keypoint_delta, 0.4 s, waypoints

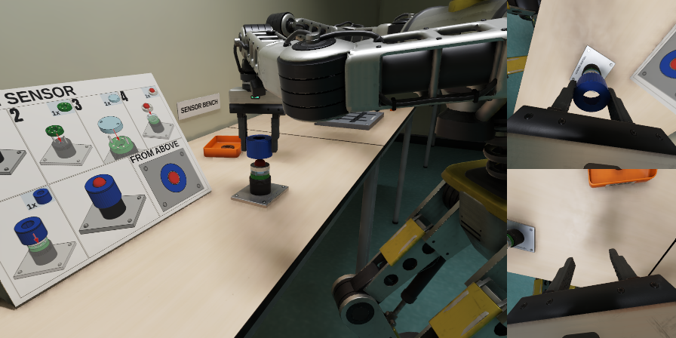R 71 169 911, 0 100 0, 2 0 100, 64. L 6 205 681, 0 100 0, -97 0 24, 55. Base. Camera 320, -1 35 94, 100 3 0

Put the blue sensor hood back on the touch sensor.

R500500500500500500500500500 L499529499506500492496500506 B500500500
